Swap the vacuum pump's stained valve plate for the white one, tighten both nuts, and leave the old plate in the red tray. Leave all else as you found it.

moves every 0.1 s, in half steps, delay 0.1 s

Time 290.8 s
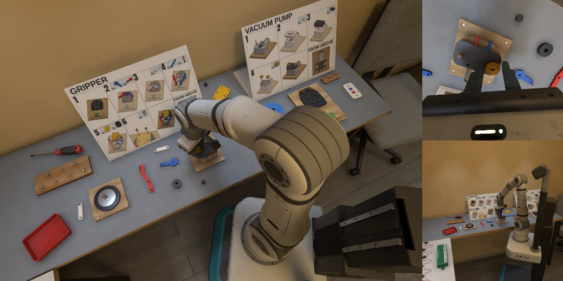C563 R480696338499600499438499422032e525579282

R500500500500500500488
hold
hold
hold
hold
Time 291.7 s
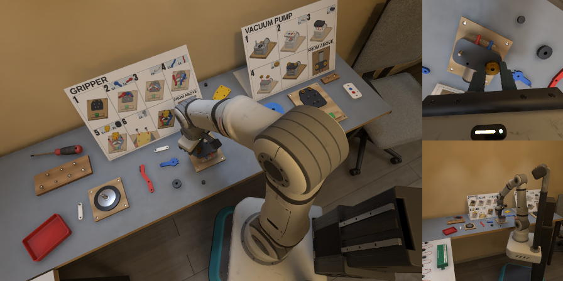C563 R480696338499600499449499414024e525579283

R500498500501388502500
R500498500501386502500
R500498500500386500500
R501498502502388499500
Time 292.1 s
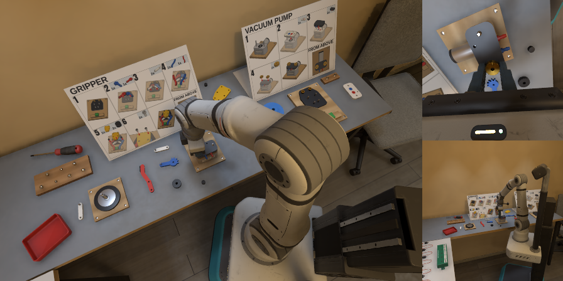C563 R480696338499600499528499404024e525579282

R501498502500388500500
R501498502500386500500
R501498502501386502500
R500498503501386502500
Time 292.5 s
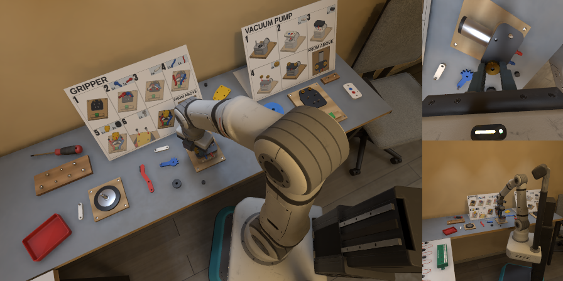C563 R480696338500600499590499456024e525579282

R500498503501386502500
R500498503503386500500
R500498503503388500500
R498498501500388500500
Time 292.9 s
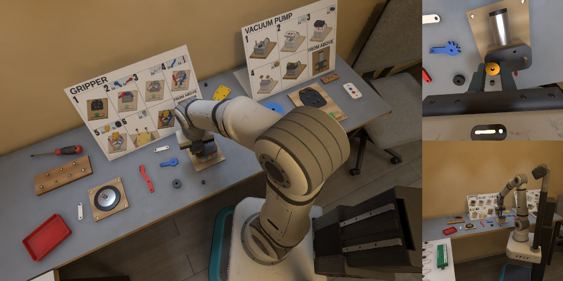C563 R480696338500600500593500538024e526579282

R498498501500386500500
R498498501501386502500
R498498501501386502500
R497498502500386500500
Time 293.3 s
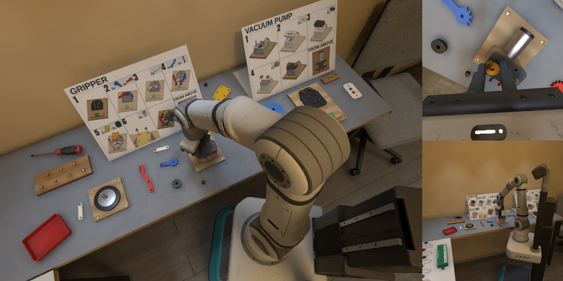C563 R480696339500600500534500594024e526579282

R496498501500386500500
R496498501501388502500
R496498501500388503500
R497498500500386503500
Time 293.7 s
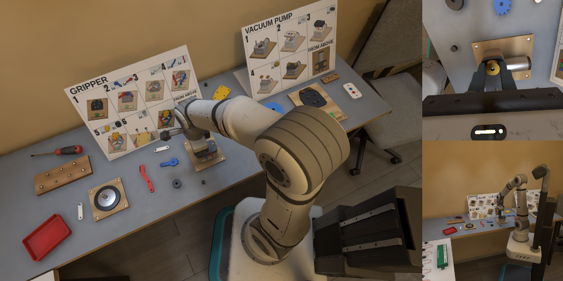C563 R480696339500600500453500589024e525579282

R497498500501386502500
R497498500500388500500
R497498500500388500500
R499498498500386500500
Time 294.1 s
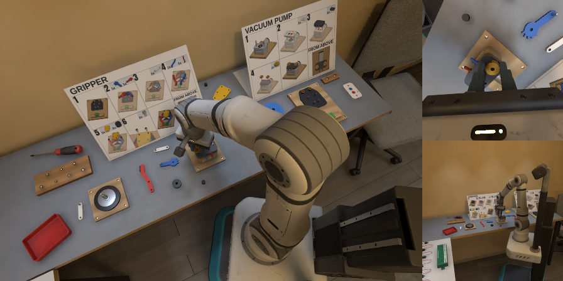C563 R480696339500600500403500525024e525579282

R499498498500386500500
R499498498498412501500
R500498500498456501500
hold
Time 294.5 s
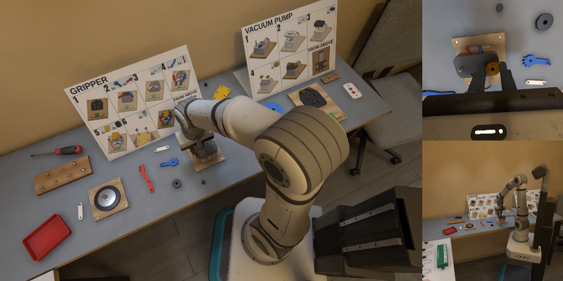C563 R480696338500600500410500456024e525579282

hold
hold
R500498500501500502514
R500498500500500500508
R500498500500500500500
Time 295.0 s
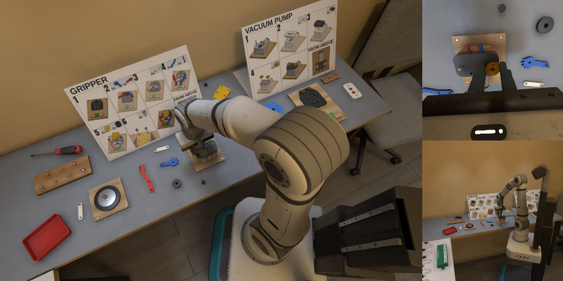C563 R480696338499600500411500455024e526579282

hold
hold
hold
R500500500500526500500
